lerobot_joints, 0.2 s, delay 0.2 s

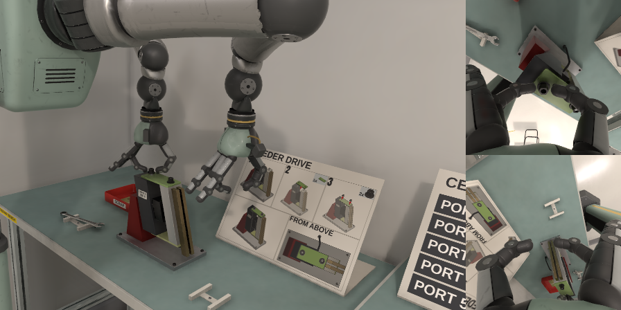R joints 114 77 -127 138 -78 -6 -17, 332 -349 263, 0 0 -100, -96 26 0, 30, tips 0 -25 129, 23 99 132, 0 23 131, -23 102 129. L joints 98 4 -116 118 -63 -4 -30, 344 -13 211, 0 0 -100, 63 -78 0, 22, tips 0 21 129, 23 -100 131, 0 -19 131, -23 -103 129. Torso joints 859. Base. Camera -307 -938 598, 70 66 -28, 70 -71 6
{"right_j1.pos": 114.3, "right_j2.pos": 77.3, "right_j3.pos": -126.6, "right_j4.pos": 137.5, "right_j5.pos": -77.7, "right_j6.pos": -5.9, "right_j7.pos": -16.8, "right_grip.pos": 24, "right_thumb_x.pos": 0.0, "right_thumb_y.pos": -25.1, "right_thumb_z.pos": 129.0, "right_index_x.pos": 23.0, "right_index_y.pos": 99.4, "right_index_z.pos": 132.0, "right_middle_x.pos": 0.0, "right_middle_y.pos": 22.8, "right_middle_z.pos": 130.8, "right_ring_x.pos": -23.0, "right_ring_y.pos": 102.4, "right_ring_z.pos": 129.4, "left_j1.pos": 98.1, "left_j2.pos": 3.8, "left_j3.pos": -116.0, "left_j4.pos": 117.7, "left_j5.pos": -63.4, "left_j6.pos": -4.3, "left_j7.pos": -30.3, "left_grip.pos": 17, "left_thumb_x.pos": 0.0, "left_thumb_y.pos": 21.1, "left_thumb_z.pos": 129.0, "left_index_x.pos": 23.0, "left_index_y.pos": -100.3, "left_index_z.pos": 131.3, "left_middle_x.pos": 0.0, "left_middle_y.pos": -18.7, "left_middle_z.pos": 130.5, "left_ring_x.pos": -23.0, "left_ring_y.pos": -102.9, "left_ring_z.pos": 128.9, "t1.pos": 859.4, "forward.pos": 0.0, "left.pos": 0.0, "turn_left.pos": 0.0}

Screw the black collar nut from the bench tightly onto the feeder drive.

{"right_j1.pos": 112.9, "right_j2.pos": 76.9, "right_j3.pos": -127.3, "right_j4.pos": 136.8, "right_j5.pos": -76.3, "right_j6.pos": -7.4, "right_j7.pos": -17.4, "right_grip.pos": 24, "right_thumb_x.pos": 0.0, "right_thumb_y.pos": -25.1, "right_thumb_z.pos": 129.0, "right_index_x.pos": 23.0, "right_index_y.pos": 103.0, "right_index_z.pos": 128.5, "right_middle_x.pos": 0.0, "right_middle_y.pos": 23.0, "right_middle_z.pos": 130.8, "right_ring_x.pos": -23.0, "right_ring_y.pos": 102.5, "right_ring_z.pos": 129.6, "left_j1.pos": 92.7, "left_j2.pos": 5.3, "left_j3.pos": -112.7, "left_j4.pos": 116.4, "left_j5.pos": -68.3, "left_j6.pos": -7.4, "left_j7.pos": 15.6, "left_grip.pos": 18, "left_thumb_x.pos": 0.0, "left_thumb_y.pos": 21.0, "left_thumb_z.pos": 129.0, "left_index_x.pos": 23.0, "left_index_y.pos": -103.1, "left_index_z.pos": 128.6, "left_middle_x.pos": 0.0, "left_middle_y.pos": -18.8, "left_middle_z.pos": 130.4, "left_ring_x.pos": -23.0, "left_ring_y.pos": -102.8, "left_ring_z.pos": 129.1, "t1.pos": 868.7, "forward.pos": -0.1, "left.pos": 0.0, "turn_left.pos": 0.0}
